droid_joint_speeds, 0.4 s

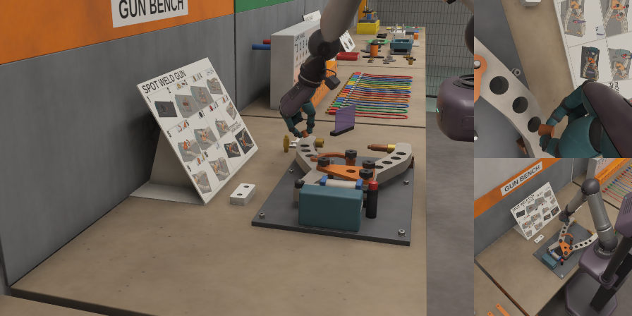R joints 10 38 -3 116 -23 3 -24, 472 -111 100, -17 -45 -87, 84 40 -37, 4, tips 15 33 124, 16 59 125, 6 45 63, -10 43 56, -22 41 51. Torso joints 804. Base. Camera 192 1223 487, 31 -89 -32, -95 -32 -1

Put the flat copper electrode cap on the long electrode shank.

[0.95, 0.23, 0.81, -0.24, 0.20, 0.80, -0.93, 1.00, 0.000, 0.000, 0.000, 0.000, 0.000, 0.000, 0.000, 0.000, 0.000, 0.000, 0.000, 0.000, 0.000, 0.000, 0.000, 0.000, 0.000, 0.000, 0.000]
